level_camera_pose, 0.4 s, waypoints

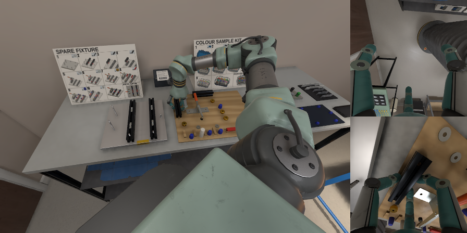R 21 522 529, 0 100 0, 99 0 12, 33, tips 0 -27 147, 20 14 145, -17 14 145. L -436 229 -96, 0 100 0, 73 0 68, 142, tips 0 82 147, 71 -41 147, -71 -41 147. Base. Head -43 49. Camera 552, 0 75 66, 100 0 0
R505631382500600500599500512033t500500500i500500500m500500500 L391557226500600500573500568142t500500500i500500500m500500500 B500500500 E500500

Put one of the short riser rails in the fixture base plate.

R505625382500600500599500512012t500516494i489490495m512488493
